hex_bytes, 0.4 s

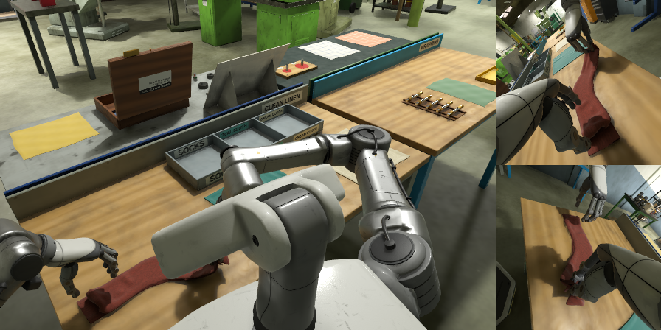R -94 686 578, 14 99 -2, -98 14 11, 0, tips 16 38 135, 26 53 135, 6 53 136, -11 52 132. L -366 685 508, 0 100 0, -71 0 -71, 69, tips 12 -8 134, 25 -93 135, 7 -94 136, -11 -94 132. Base. Camera 755, -1 58 82, 100 1 0

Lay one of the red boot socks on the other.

7FD84A7DB8EF7F3804FFF8008017F48008008008008008008008008008027FD7FE800800800565800800800800800800800800800800800800800800800
